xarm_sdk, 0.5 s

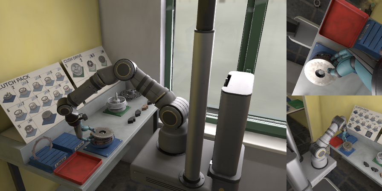R 465 39 97, -32 -80 -51, 20 47 -86, 22, tips 13 26 104, 21 65 107, 6 54 106. Base. Camera -181 780 744, 40 -81 -42, -90 -43 -2
arm.set_servo_cartesian([465.5, 39.1, 96.5, -120.8, 0.4, 157.8])
arm.set_gripper_position(227)
arm.move_thumb(12.6, 25.6, 104.2)
arm.move_index(21.5, 65.3, 107.0)
arm.move_middle(5.6, 54.1, 105.8)
base.move(0.0, 0.0, 0.0)

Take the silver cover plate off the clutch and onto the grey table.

arm.set_servo_cartesian([459.3, 23.7, 102.6, -114.0, 0.0, 157.8])
arm.set_gripper_position(96)
arm.move_thumb(12.4, 26.0, 104.3)
arm.move_index(17.6, 35.1, 98.0)
arm.move_middle(5.5, 52.5, 105.4)
base.move(0.0, -0.2, 0.0)
